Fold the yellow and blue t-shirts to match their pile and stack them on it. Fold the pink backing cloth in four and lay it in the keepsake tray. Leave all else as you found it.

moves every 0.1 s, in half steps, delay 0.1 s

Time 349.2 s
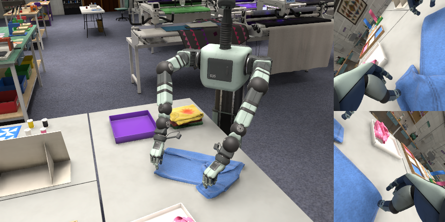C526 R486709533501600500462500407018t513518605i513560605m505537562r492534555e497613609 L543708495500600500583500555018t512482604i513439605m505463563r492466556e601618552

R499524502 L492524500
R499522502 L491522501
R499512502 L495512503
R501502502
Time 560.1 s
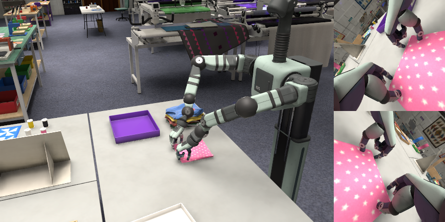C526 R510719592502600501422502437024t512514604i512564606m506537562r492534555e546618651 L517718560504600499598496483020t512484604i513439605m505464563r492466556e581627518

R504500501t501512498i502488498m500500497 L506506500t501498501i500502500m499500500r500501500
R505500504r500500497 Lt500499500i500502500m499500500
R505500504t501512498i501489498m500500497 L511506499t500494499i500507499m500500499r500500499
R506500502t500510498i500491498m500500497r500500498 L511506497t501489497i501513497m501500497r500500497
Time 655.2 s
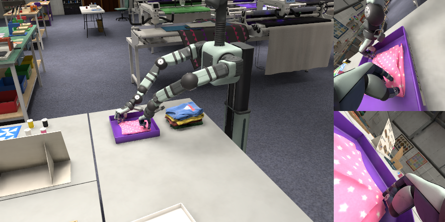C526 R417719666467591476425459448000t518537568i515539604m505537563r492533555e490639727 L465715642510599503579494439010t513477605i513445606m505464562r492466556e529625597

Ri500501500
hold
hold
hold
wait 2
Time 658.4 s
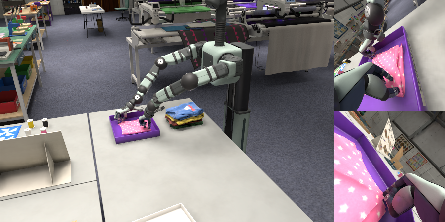C526 R417719666467591476425460448000t518537568i514541605m505537563r492533555e490639727 L465716642510599503579494439010t513477605i513445606m505464562r492466556e529626597

hold
Ri499502501
Ri499500500
Ri500499500
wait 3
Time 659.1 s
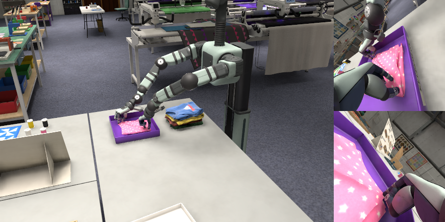C526 R417719666467591476425460448000t518537568i514541605m505537563r492533555e490639727 L465716642510599503579494439010t513477605i513445606m505464562r492466556e529626597

hold
hold
hold
hold
hold
hold
hold
hold
Ri500499500
hold
hold
Ri500499500
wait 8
Ri500498499
hold
hold
Ri500498499
hold
Ri500497499
hold
R503498503 L502496501
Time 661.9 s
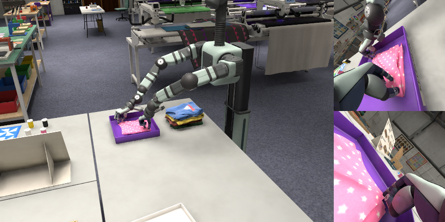C526 R417719666467591476425459448000t518537568i515540604m505537563r492533555e490639727 L465716642510599503579494439010t513477605i513445606m505464562r492466556e529626597

R503496503 L502492501
R501490502i500500499e498500506 L502486501
R502482501i500501500 L502480501
R502472501i500500501 L502474501
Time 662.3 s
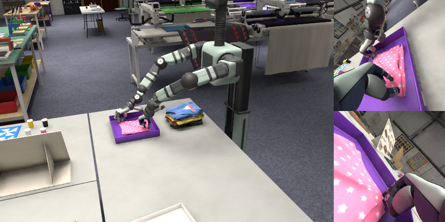C526 R417719667468592476425460447000t518537568i515537603m505537563r492533555e489638728 L464714642510599503579494439010t513477605i513445606m505464562r492466556e529625596

R506462502 L502466499
R509456505 L506460495
R509448505i500501500 L504450495
R509442505i500501501 L504446495
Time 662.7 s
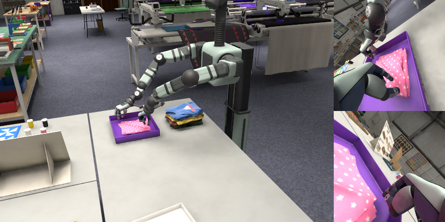C526 R417712667467591476425460448000t518537568i515538604m505537563r492533555e488631731 L465707641510599503579494439010t513477605i513445606m505464562r492466556e530620595

R510440507i499502501 L505448491
R515442511502498499500 L507450490501496502500t500502500i499498500e514480483
R519446514504494495500 L509452486502490507500t500506500i499494500
R521448521507492492500 L510452480501486511500t500502500i500498500
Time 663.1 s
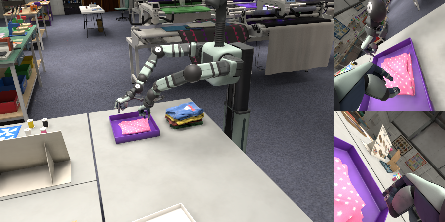C526 R419699669468592477425460447000t518537568i514540605m505537563r492533555e487619737 L465696640509600504579495439011t513477605i513444606m505464562r492466556e533613591

R523446526507490492500 L513452477501484511500t500504500i500496500
R530446532507490492500e511450541 L517452472501484511500t500501500i500500499
R534448540507490492500e513454546 L519452466503486511500t500504500i500496500
R537450545507490492500e519452548 L519452460503486511500t500501500i500499500
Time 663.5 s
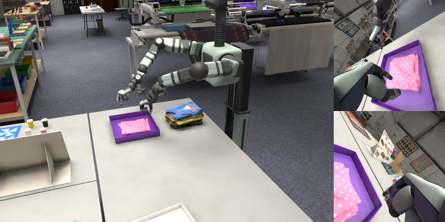C526 R424688674475594479427467440000t518537568i514540605m505537563r492533555e488607745 L467686634501600505586502449017t512481605i513440606m505464563r492466556e540607583

R541450550509492492500e524452551 L522452455501484509500t500504500i500496500
R546450554507492492500 L525452451501484509500t500502500i500498500
R549450559507490492500 L527454447501484511500t500505500i500495500
R552448564507490492500 L528456442501486511500t500501500i500499500
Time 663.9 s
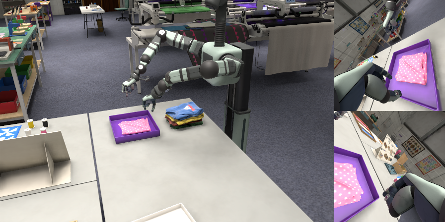C526 R433677685481597483429475434000t518537568i514540605m505537563r492533555e494596758 L472675624492599506591510460022t512485605i513437605m505464563r492466556e552603575

R553448566507490490500 L528456437501486511500t501504500i500496500
R543460551507492492500 L522466450501488509500t501506500i500494500
R522482525 L511484476t500510500i500491500
Lt500511500i500489500
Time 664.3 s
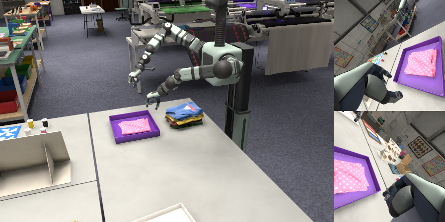C526 R444667698488598486433482428000t518537568i514540605m505537563r492533555e503588771 L477666612483598506594518469028t513489605i513432606m505464563r492466556e565602568

Lt500512500i500489500
Lt500512499i500489499
Lt500511498i500490498
L506496502i500493498
